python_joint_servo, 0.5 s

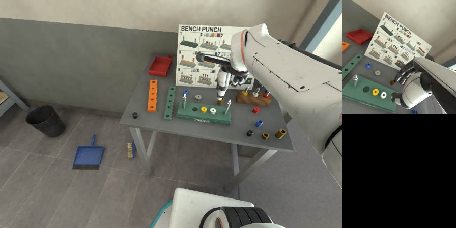R joints -10 -19 123 -29 48 15, 523 62 154, 1 1 -100, 99 -15 1, 39, tips 21 36 177, 34 96 178, 9 96 178, -14 57 94, -30 55 85. Torso joints 376. Base. Camera 15 171 597, 62 12 -78, 19 -98 0
arm.servo_j([-0.173, -0.330, 2.141, -0.498, 0.838, 0.259])
arm.gripper.move(0.039)
arm.move_thumb(0.021, 0.036, 0.177)
arm.move_index(0.034, 0.096, 0.178)
arm.move_middle(0.009, 0.096, 0.178)
arm.move_ring(-0.014, 0.057, 0.094)
arm.move_little(-0.030, 0.055, 0.085)
torso.move(0.376)
base.move(0.000, 0.000, 0.000)

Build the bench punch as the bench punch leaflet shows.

arm.servo_j([-0.130, -0.266, 2.093, -0.757, 0.974, 0.621])
arm.move_thumb(0.021, 0.036, 0.176)
arm.move_index(0.033, 0.096, 0.178)
